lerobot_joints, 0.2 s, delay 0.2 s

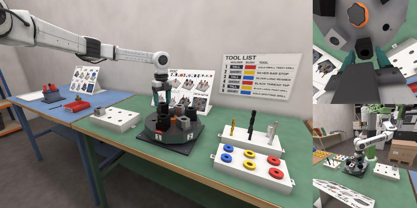R joints 16 78 96 69 -81 -80 74, 662 -461 141, 0 0 -100, -33 94 0, 63. Torso joints 554. Base. Camera -59 -325 415, 92 -13 -36, -16 -99 -4
{"j1.pos": 16.1, "j2.pos": 78.5, "j3.pos": 96.2, "j4.pos": 68.8, "j5.pos": -81.4, "j6.pos": -80.1, "j7.pos": 74.2, "grip.pos": 67, "t1.pos": 554.2, "forward.pos": 0.0, "left.pos": 0.0, "turn_left.pos": 0.0}

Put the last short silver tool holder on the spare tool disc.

{"j1.pos": 7.0, "j2.pos": 82.7, "j3.pos": 95.4, "j4.pos": 79.3, "j5.pos": -83.7, "j6.pos": -83.3, "j7.pos": 69.0, "grip.pos": 71, "t1.pos": 554.0, "forward.pos": 0.0, "left.pos": 0.0, "turn_left.pos": 0.0}
